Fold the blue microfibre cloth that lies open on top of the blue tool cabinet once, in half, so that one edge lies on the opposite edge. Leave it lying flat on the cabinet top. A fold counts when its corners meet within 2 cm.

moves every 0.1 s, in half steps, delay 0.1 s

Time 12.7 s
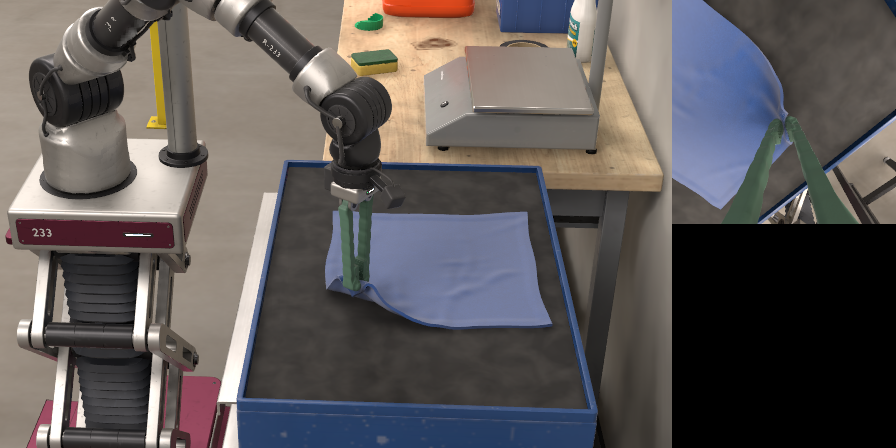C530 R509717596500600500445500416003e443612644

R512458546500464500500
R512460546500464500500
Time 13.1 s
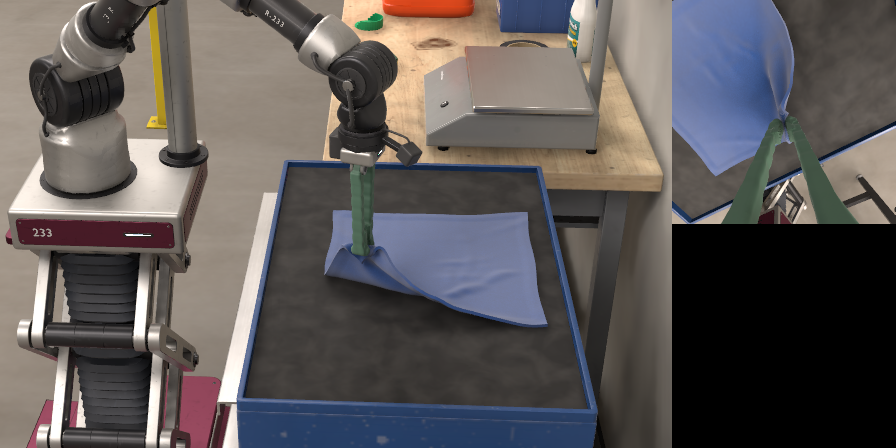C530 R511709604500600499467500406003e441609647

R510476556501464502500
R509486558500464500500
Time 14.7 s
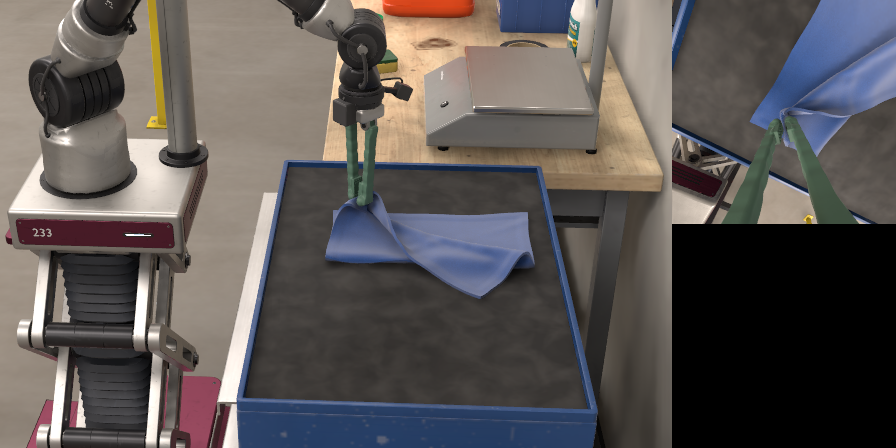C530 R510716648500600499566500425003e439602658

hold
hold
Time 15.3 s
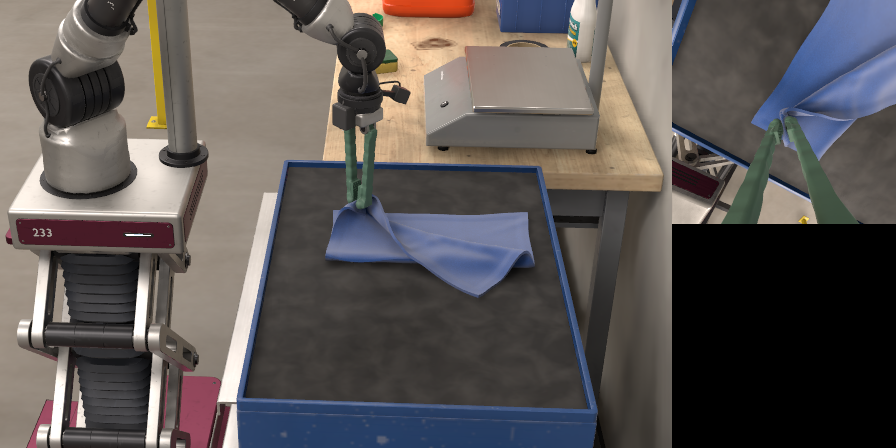C530 R510717649500600500568500427003e440602657

R501500502
hold
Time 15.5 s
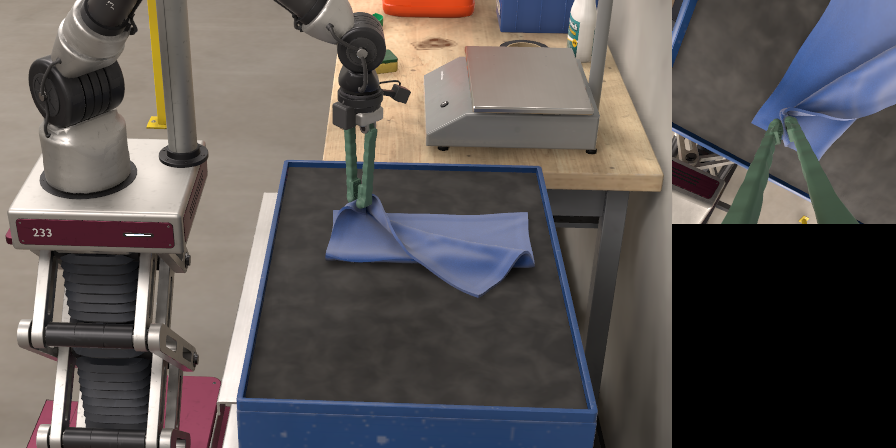C530 R510717649500600500568500427003e440602657

hold
hold
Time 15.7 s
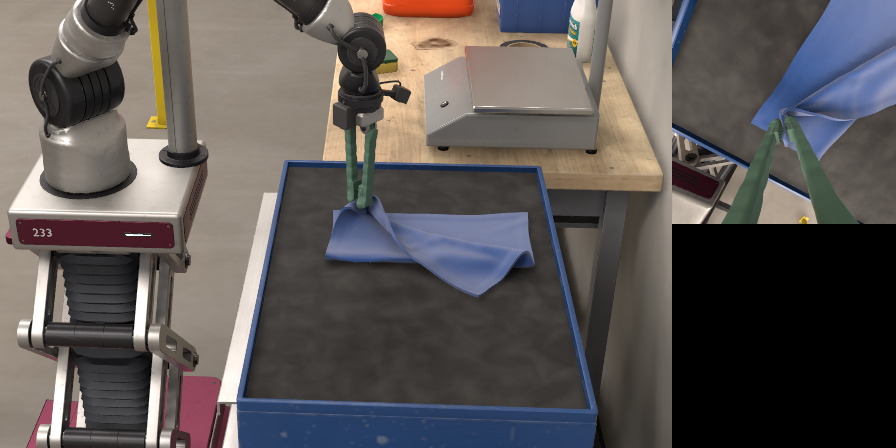C530 R510717649500600500568500427003e440602657

hold
hold
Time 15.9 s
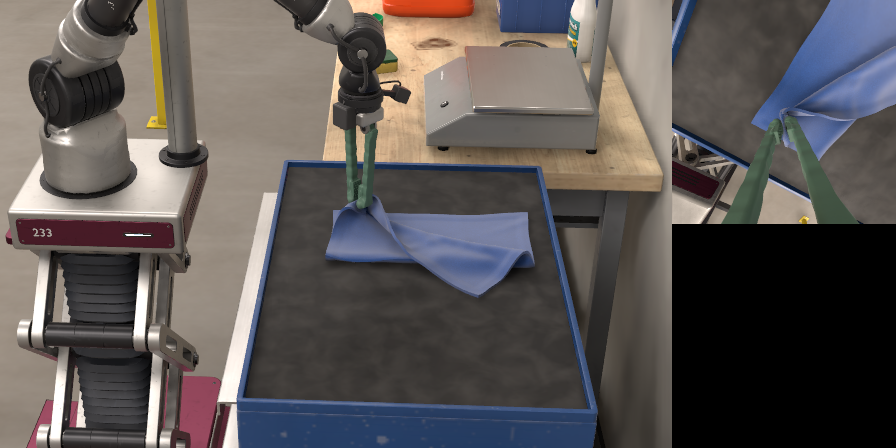C530 R510717649500600500568500427003e440602657

hold
hold
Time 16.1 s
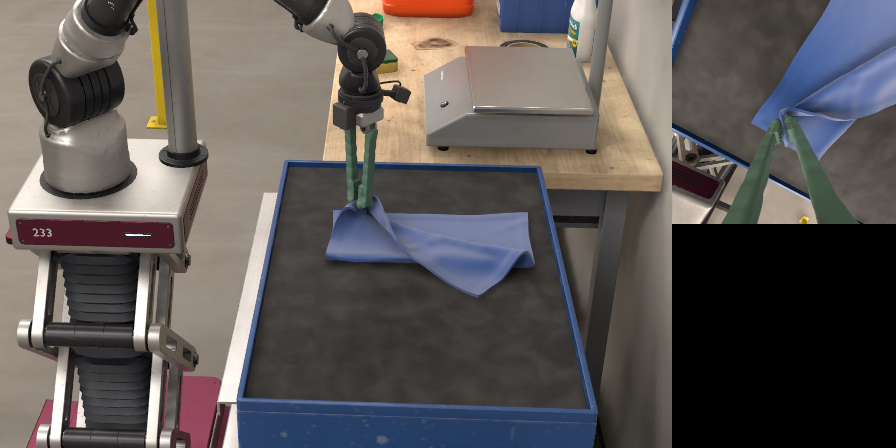C530 R510717649500600500568500427003e440602657

hold
hold
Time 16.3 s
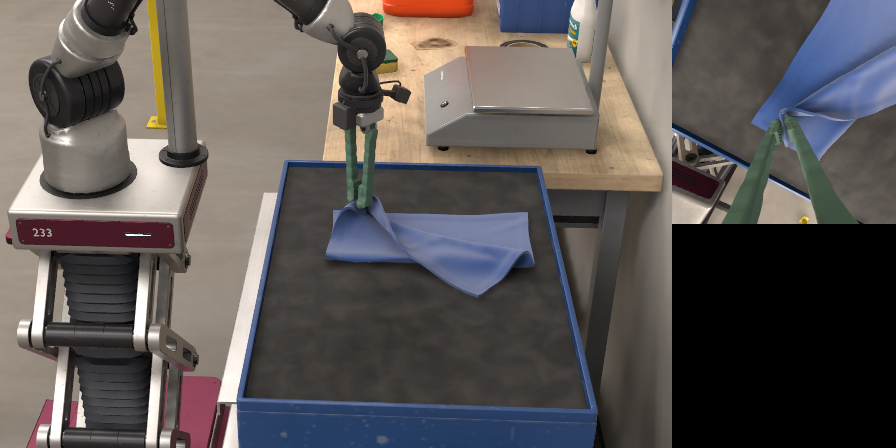C530 R510717649500600500568500427003e440602657

hold
hold
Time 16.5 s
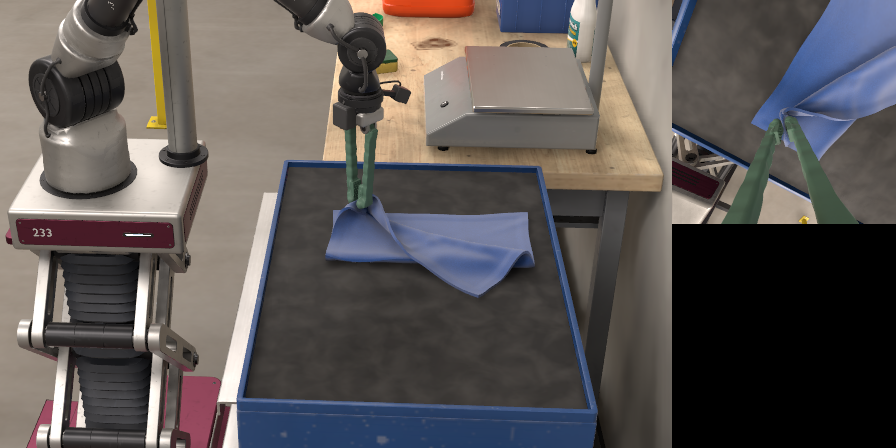C530 R510717649500600500568500427003e440602657

hold
hold
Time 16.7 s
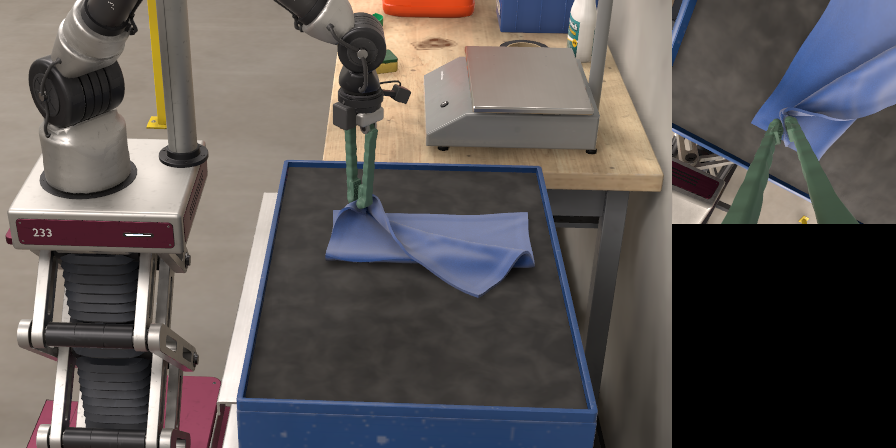C530 R510717649500600500568500427003e440602657

hold
hold
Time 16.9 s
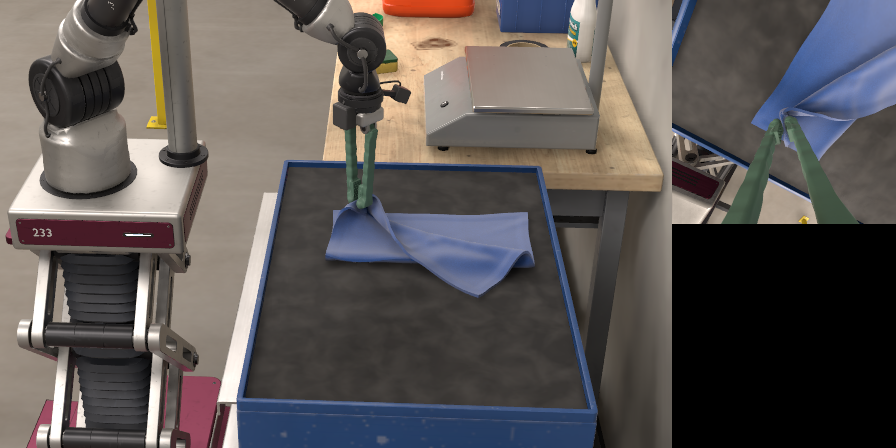C530 R510717649500600500568500427003e440602657

hold
hold
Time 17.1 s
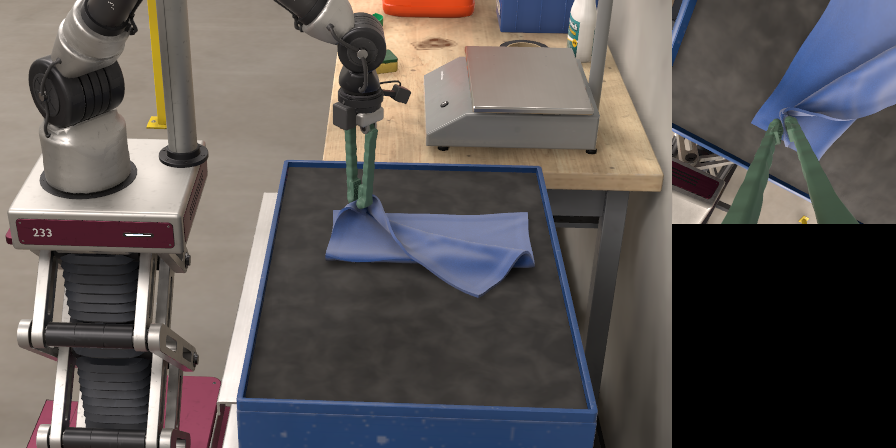C530 R510717649500600500568500427003e440602657

hold
hold
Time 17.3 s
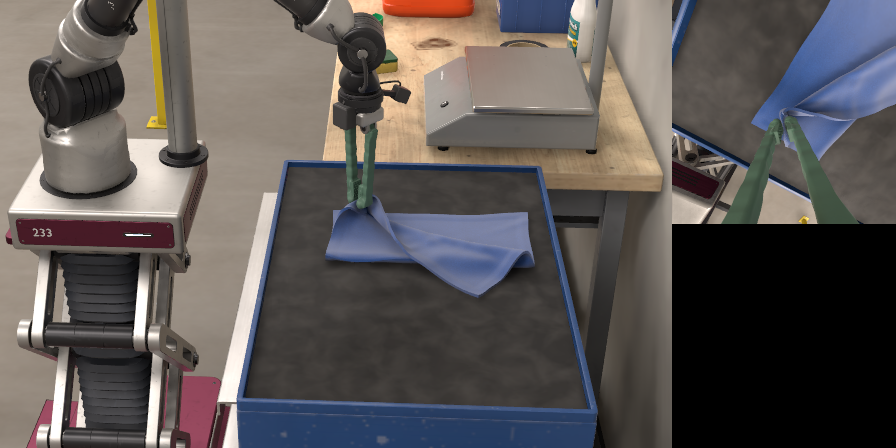C530 R510717649500600500568500427003e440602657

hold
hold
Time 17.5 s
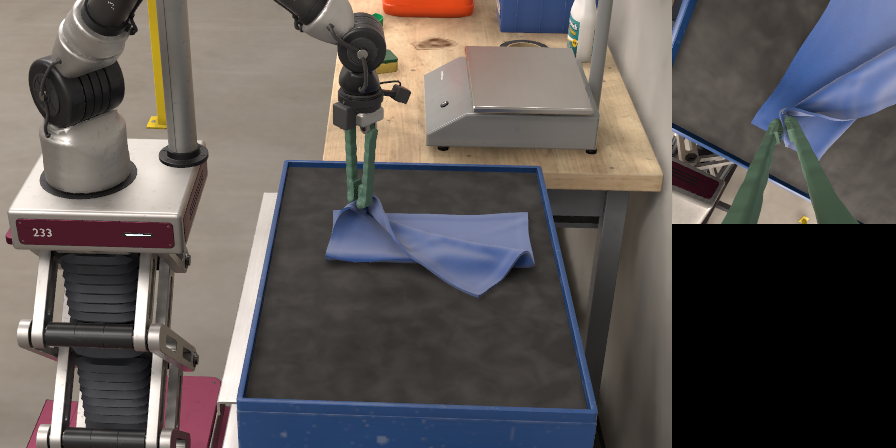C530 R510717649500600500568500427003e440602657

hold
hold
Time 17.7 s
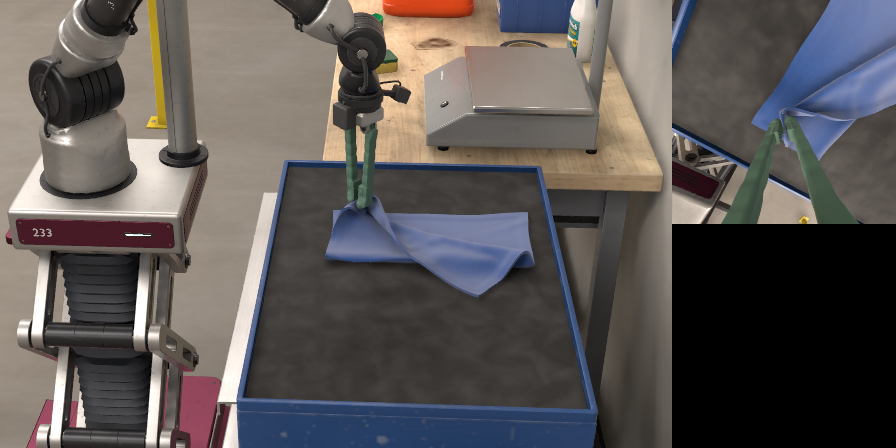C530 R510717649500600500568500427003e440602657

hold
hold
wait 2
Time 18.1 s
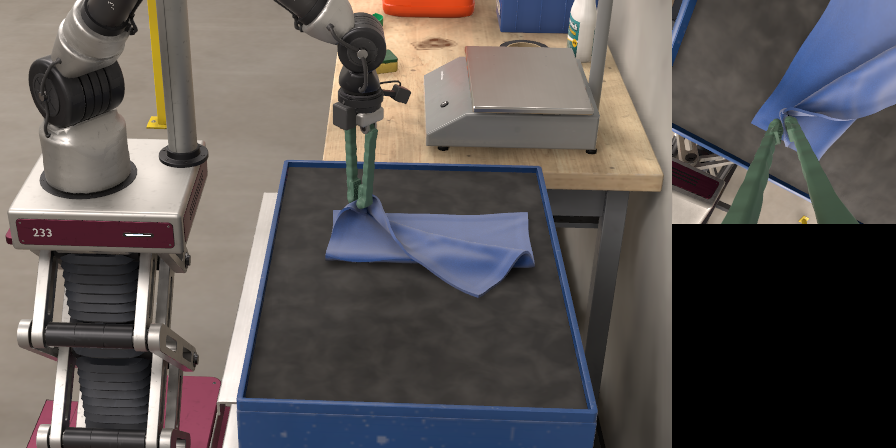C530 R510717649500600500568500427003e440602657

hold
hold
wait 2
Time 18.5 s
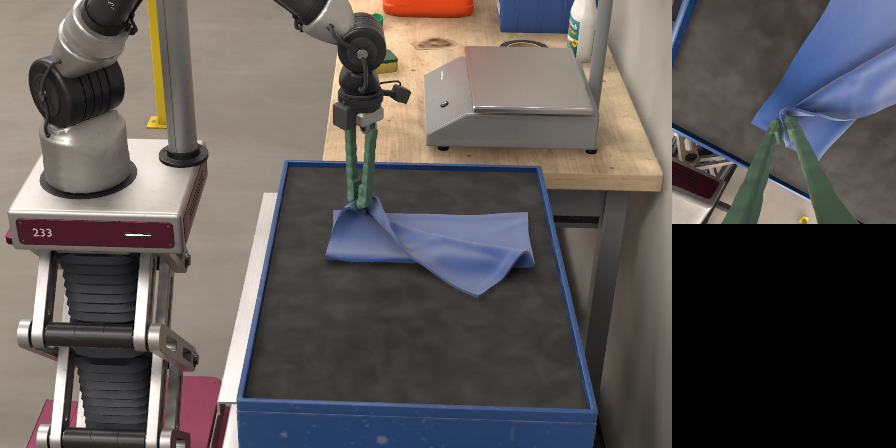C530 R510717649500600500568500427003e440602657

hold
hold
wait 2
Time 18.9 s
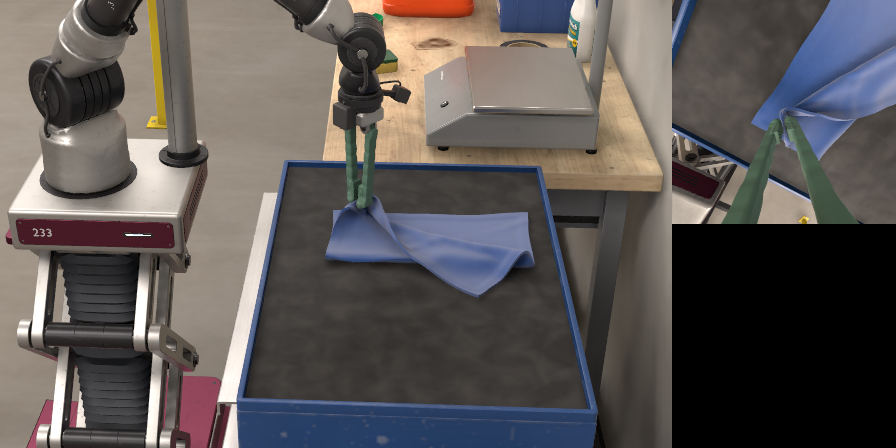C530 R510717649500600500568500427003e440602657

hold
hold
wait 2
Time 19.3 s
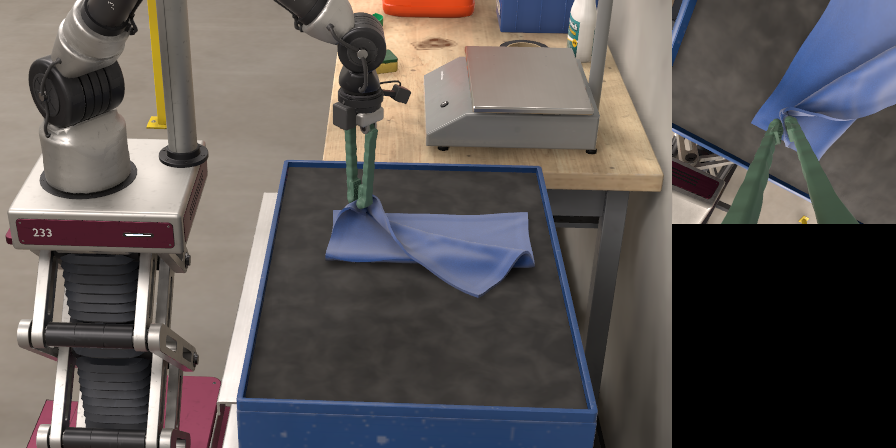C530 R510717649500600500568500427003e440602657

hold
hold
R495514511500498500500
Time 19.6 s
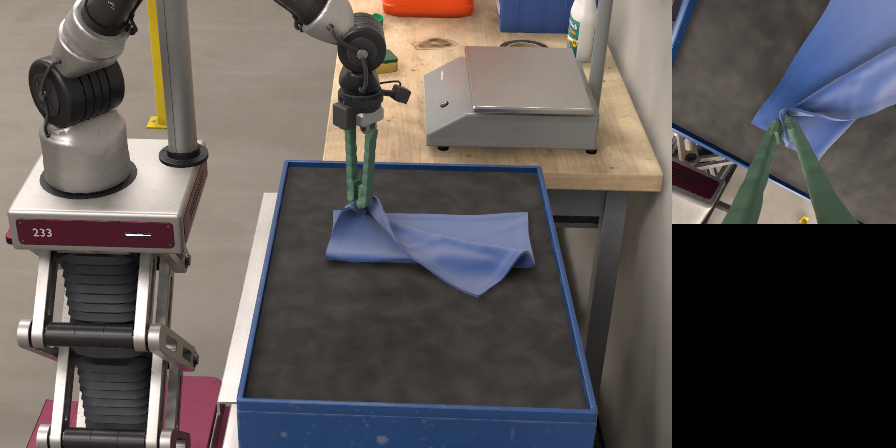C530 R510717649500600500568500427003e440602657

R492530517500496500500
R492536515
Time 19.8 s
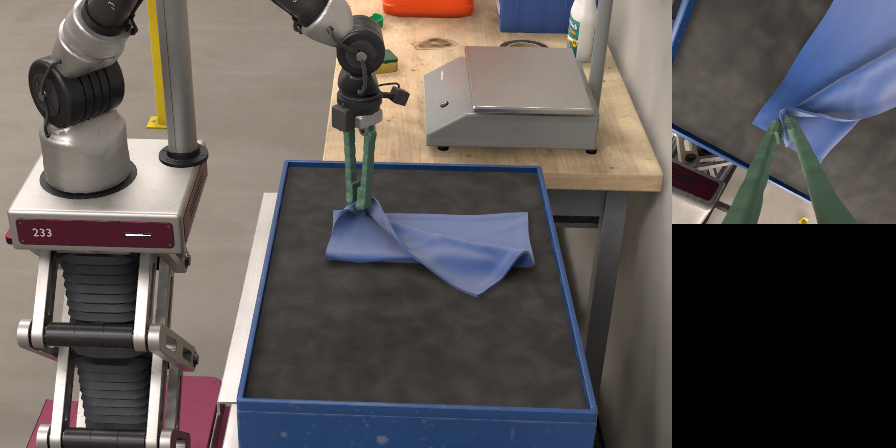C530 R510720651500600500569500427003e440602657

R495532511500498500531
R496520509
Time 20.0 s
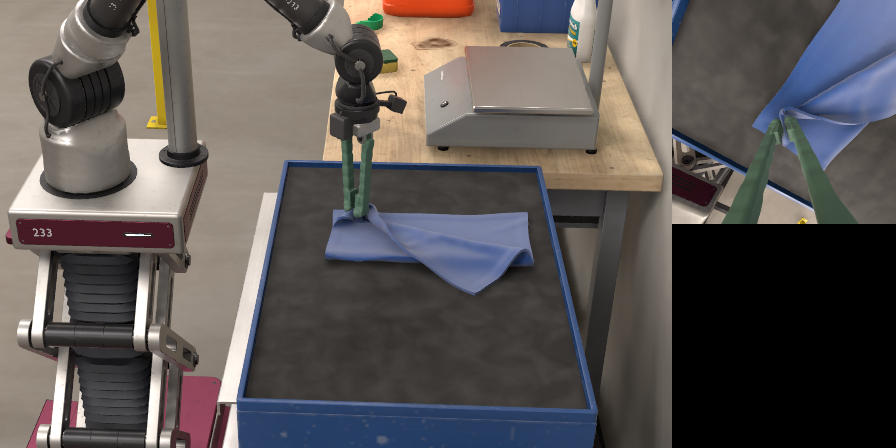C530 R509724652500600500570500428008e442604657

hold
hold
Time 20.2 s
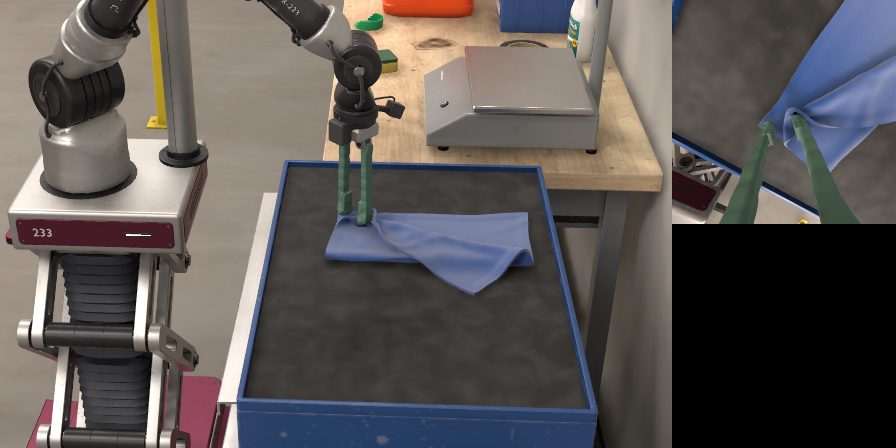C530 R508725652500600500570500428034e442604657

R501498502
R504482501
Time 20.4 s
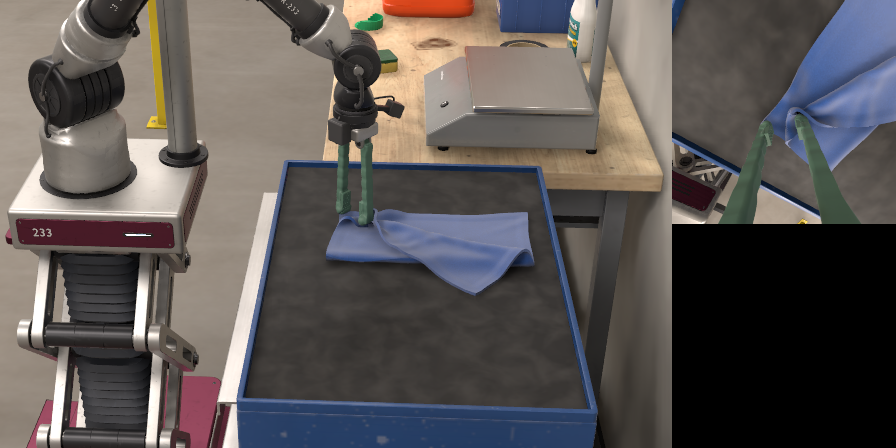C530 R508725652500600500570500428034e442604657

R507462496
R521444482500510498500
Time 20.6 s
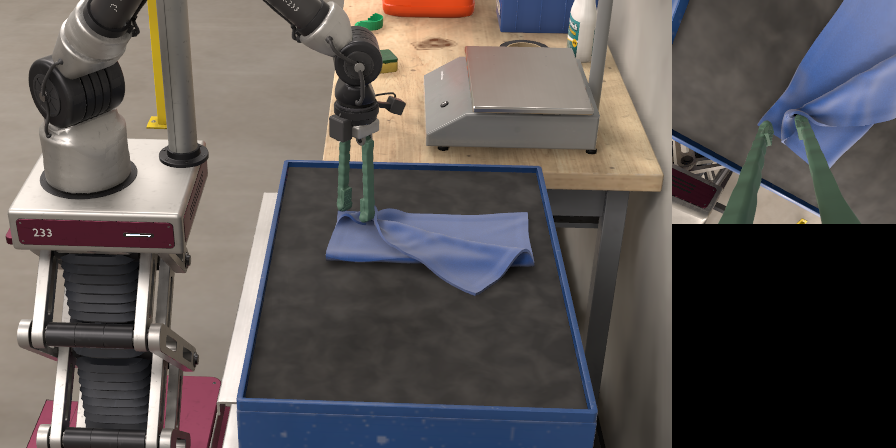C530 R509722652500600500570500428034e441603657

R539436466500520498504
R555446449500526498500
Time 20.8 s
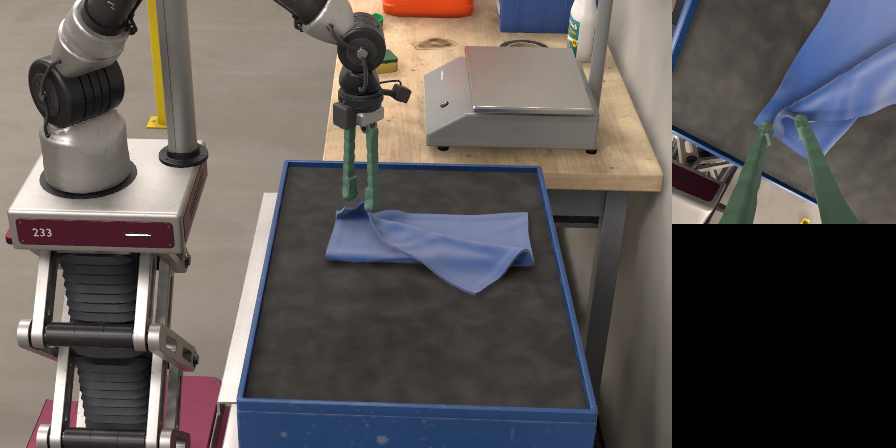C530 R512716649501600500566499425034e440602658

R566460435500532498506
R572478428501536496500
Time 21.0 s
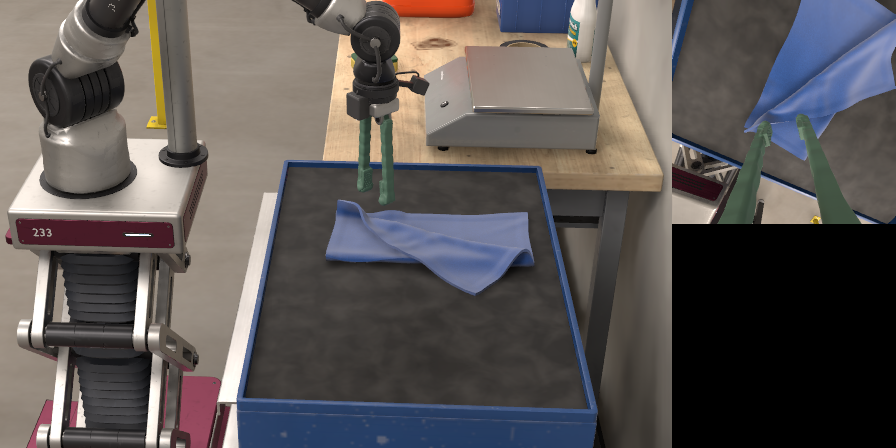C530 R520709640502600500555499416044e443605655

R574492427501536496503
R577504425501536496500
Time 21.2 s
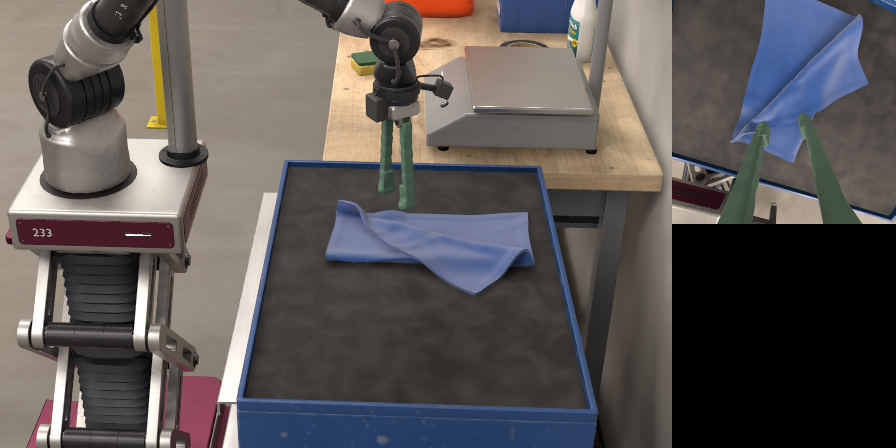C530 R527708634503600501545499411047e445608654

R574514429501534496500
R574526431499534496500
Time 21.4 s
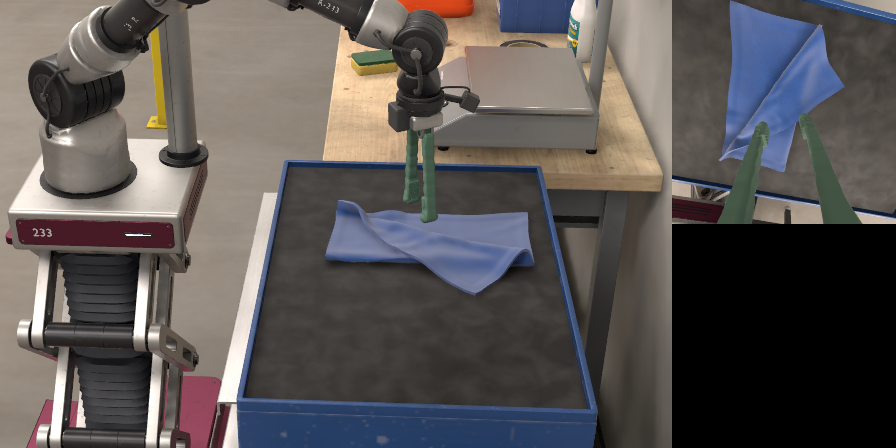C530 R535709626504600501533500406047e452615650

R571536434499534496500
R563550443499530496500
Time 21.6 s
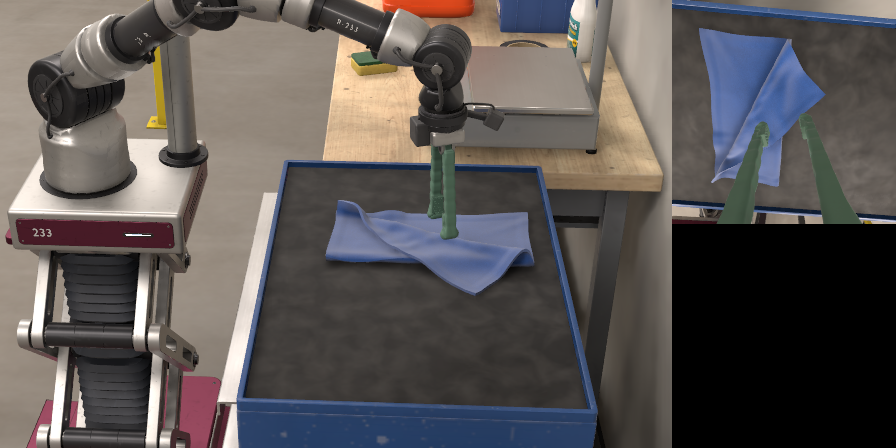C530 R543712618505600501520500402047e459623647

R548556454499522496500
R532548470
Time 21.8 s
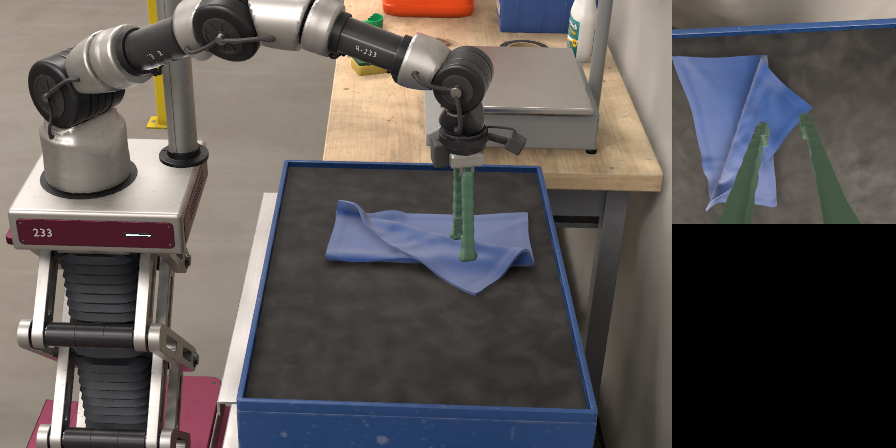C530 R551719610506600501508501400047e468639645

R518538486
R507522497
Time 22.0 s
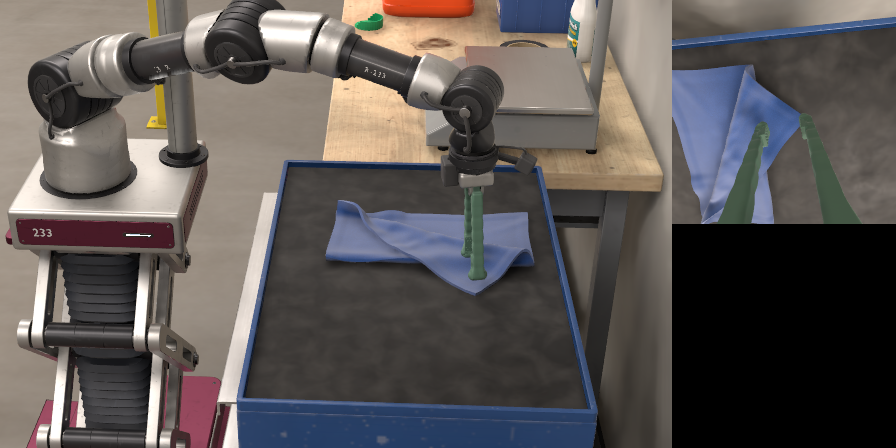C530 R553723608506600501507501400047e471644644

hold
R497500503498502500500
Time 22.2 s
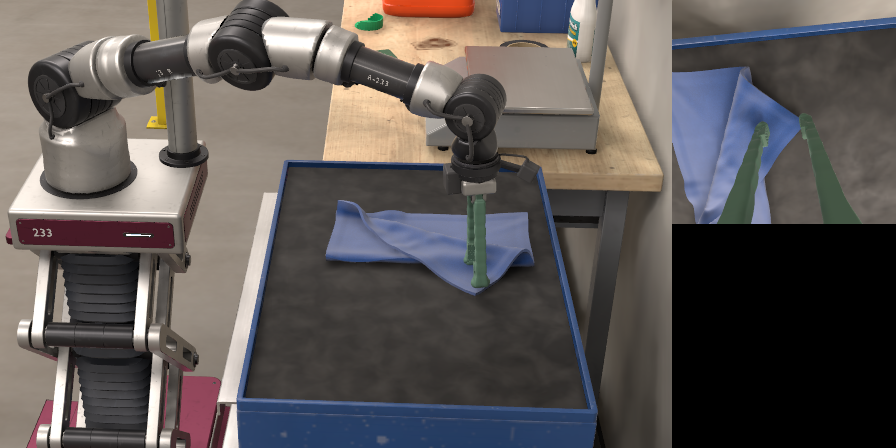C530 R553724608507600501507500400047e471645644

hold
hold
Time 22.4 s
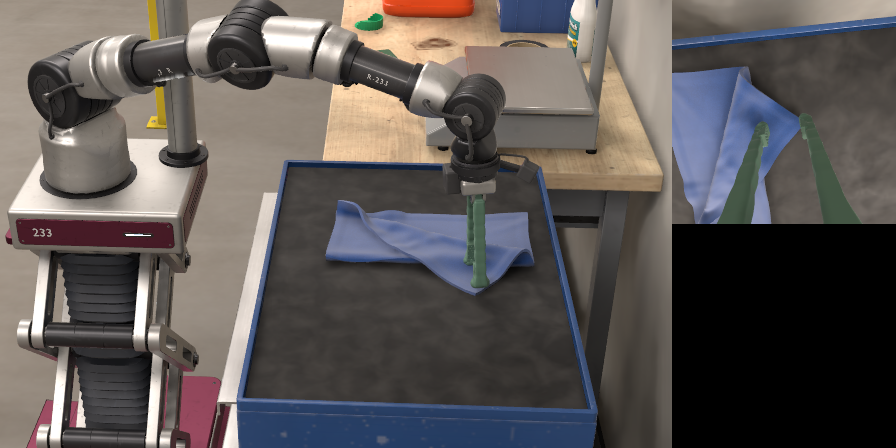C530 R553724607507600500506500400047e471645644

hold
hold
hold
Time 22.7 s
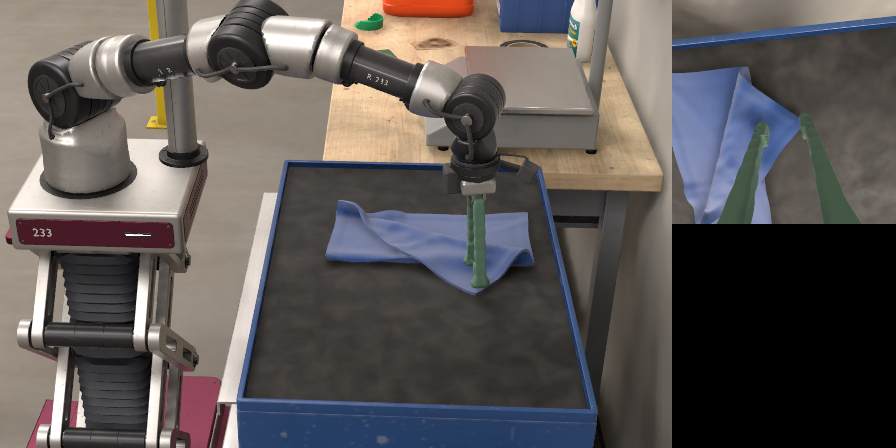C530 R553724607507600500506500400047e471645644

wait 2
R495502505500502500500
R491504504500506500500
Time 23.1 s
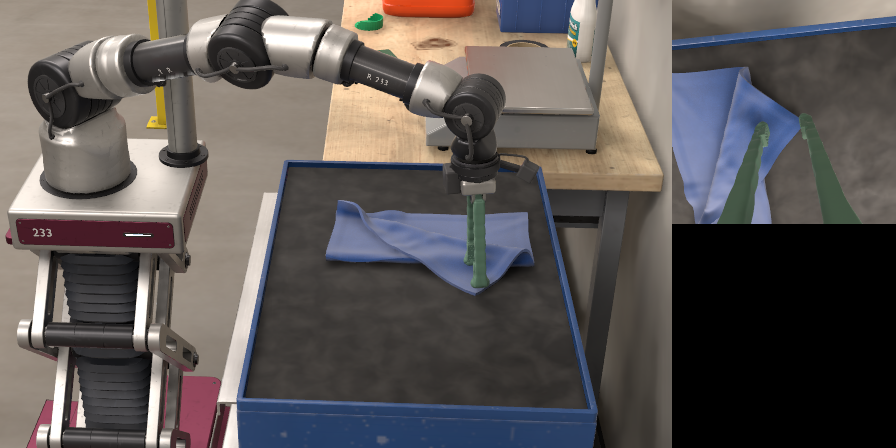C530 R553724607507600500506500400047e471644644

R491504504500508500500
R491506504500510498500
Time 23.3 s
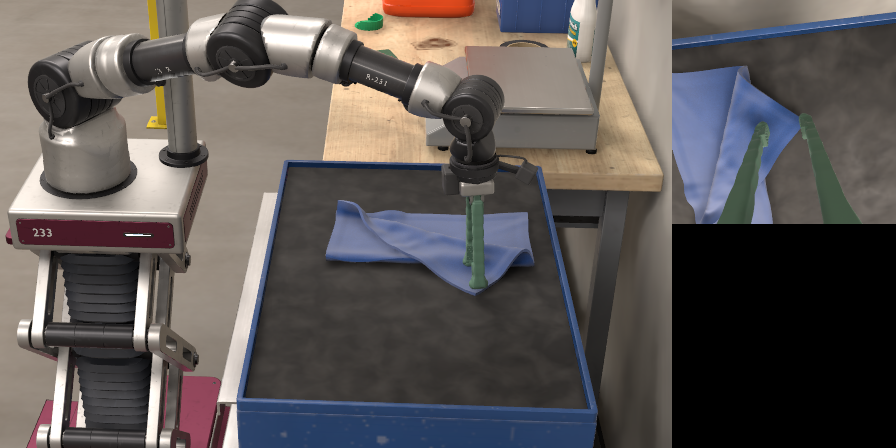C530 R553725607507600500504500400047e470644644

R493506504500508498500
R495506503
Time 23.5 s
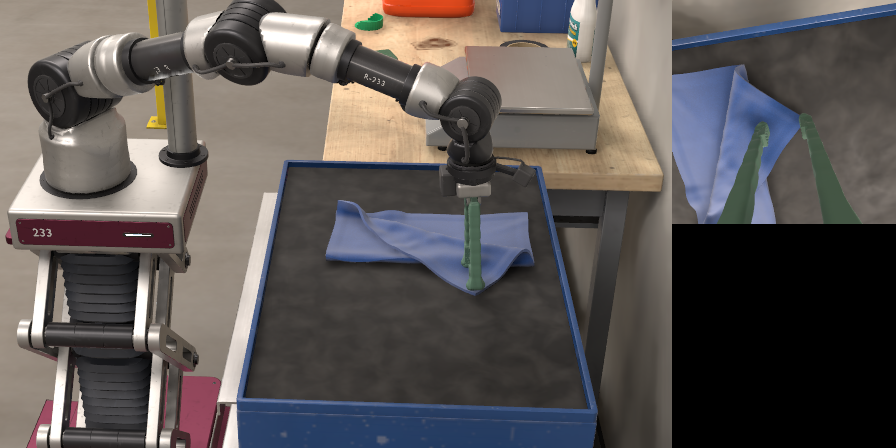C530 R552726608507600500500500400047e469642643

R497508503
R499512504
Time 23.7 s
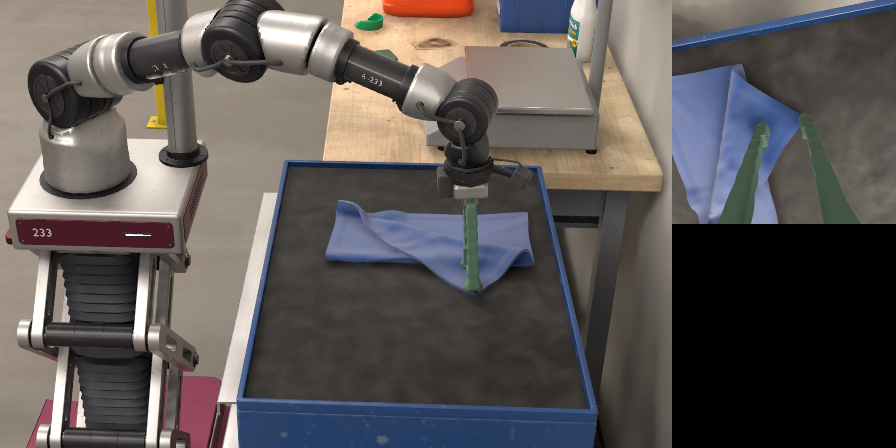C530 R551726608508600500499500400047e469642643

R497510503
R497510503
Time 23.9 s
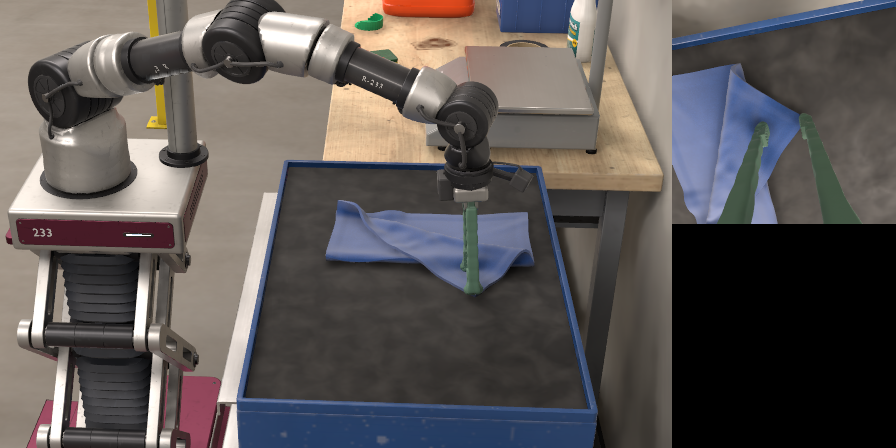C530 R552727608507600500499500400047e469642643

R499514504
R497500503
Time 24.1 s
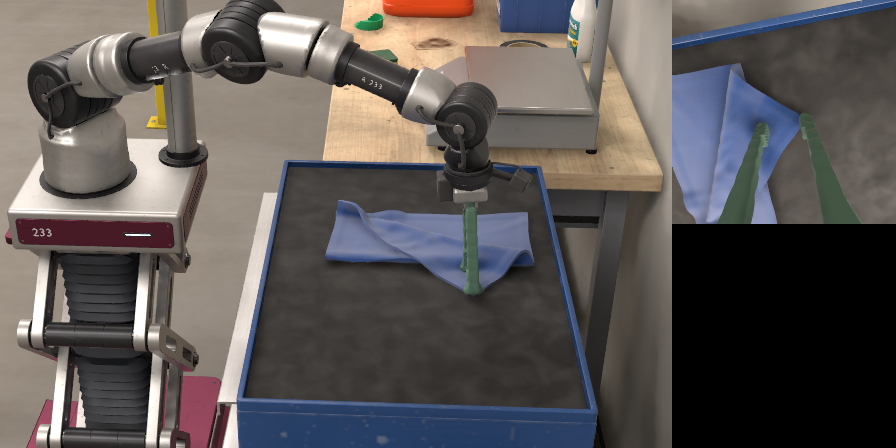C530 R552727608508600500499500400047e469643643

hold
hold
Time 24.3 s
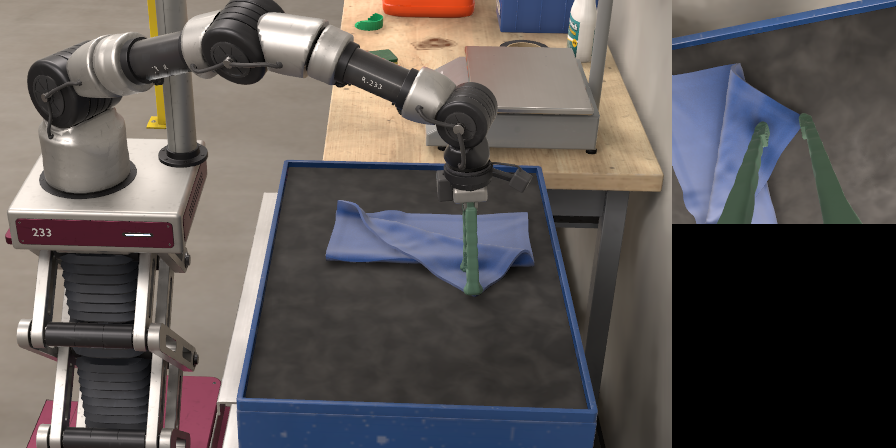C530 R551727608508600500499501400047e469642643

hold
hold
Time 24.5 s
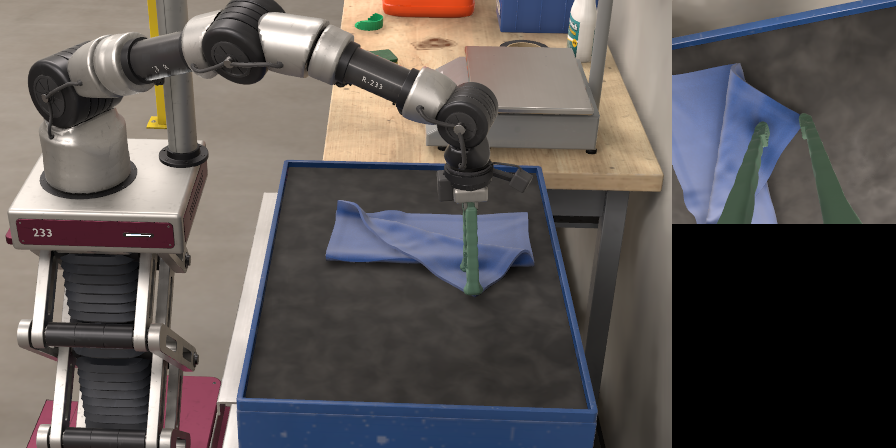C530 R551727608508600500499501400047e469642643

hold
R498502508498500500490
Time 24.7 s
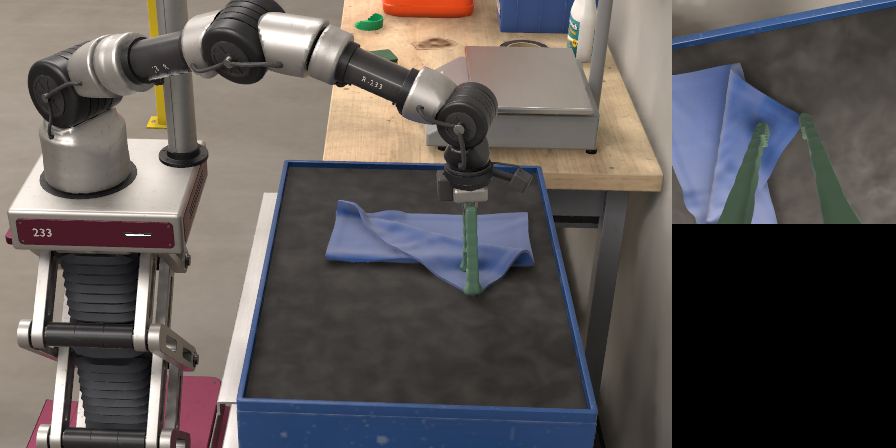C530 R551727608507600500499500400047e469642643

R499502514498500501490
R500502518500500502490
